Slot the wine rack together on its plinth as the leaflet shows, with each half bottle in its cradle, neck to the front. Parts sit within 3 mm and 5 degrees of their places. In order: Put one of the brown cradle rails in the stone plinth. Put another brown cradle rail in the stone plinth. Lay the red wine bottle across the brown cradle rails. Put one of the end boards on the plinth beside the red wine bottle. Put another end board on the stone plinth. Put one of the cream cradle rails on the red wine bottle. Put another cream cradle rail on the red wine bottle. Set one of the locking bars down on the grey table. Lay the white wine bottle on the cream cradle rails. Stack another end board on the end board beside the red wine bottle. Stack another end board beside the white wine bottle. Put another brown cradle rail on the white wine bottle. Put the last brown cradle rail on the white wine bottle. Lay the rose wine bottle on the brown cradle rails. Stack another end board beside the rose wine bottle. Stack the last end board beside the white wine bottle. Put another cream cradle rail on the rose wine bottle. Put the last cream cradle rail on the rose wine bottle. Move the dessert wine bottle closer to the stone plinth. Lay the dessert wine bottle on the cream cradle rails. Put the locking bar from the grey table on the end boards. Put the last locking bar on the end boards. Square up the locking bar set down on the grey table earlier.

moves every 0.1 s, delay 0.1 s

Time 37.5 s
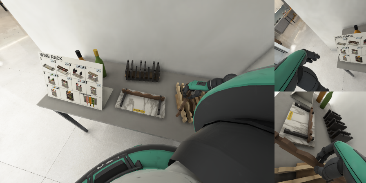C553 R579619333496600500424498565008t515535624i524557625m507558625r490543556l478542551e610567239 L369518294500600501544501410096t515512623i521394624m504394625r487393622l472396602e379537222 E473550

R459498497499519500500e483519488
R459499497499519499500
R459501497499519499500
R460503497500519499500
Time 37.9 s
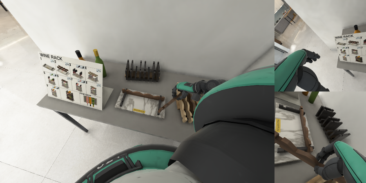C553 R562619332497600499444499583008t515535624i524557625m507558625r490543556l478542551e604573234 L369518294500600501544501410096t515512623i521394624m504394625r487393622l472396602e379537221 E473550

R460504497500519499500
R459505497499519500500e477523503
R459506497499519500500
R460507496499519499500
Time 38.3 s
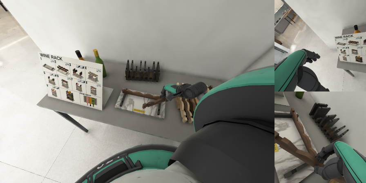C553 R545621331496600499469500595008t515535624i524557625m507558625r490543556l478542551e595582234 L369518294500600501544501410096t515512623i521394624m504394625r487393622l472396602e379537222 E473550

R460508496499519499500
R459507497500518499500
R458507497500518499500t502512496m499495498e462521511
R459507497499519499500e472517520
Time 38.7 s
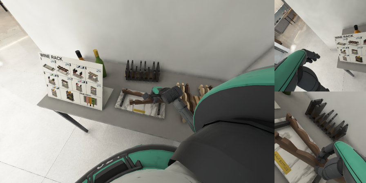C553 R528624330496600499496501600008t515535624i524557625m507558625r490543556l478542551e579593236 L369518294500600501544501410096t515512623i521394624m504394625r487393622l472396602e379537221 E473550

R461507497499519499500e478514526
R466506498500516499500e480510526
R473505498500513499500e483508521
R485502499e489504513
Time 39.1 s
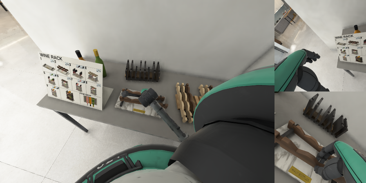C553 R512627329497600499521502598008t516535624i524558625m506558625r490543556l478542551e569598246 L369518294500600501544501410096t515512623i521394624m504394625r487393622l472396602e379537221 E473550

R495500499e496501505
Re500500501
R500500500
R500501500
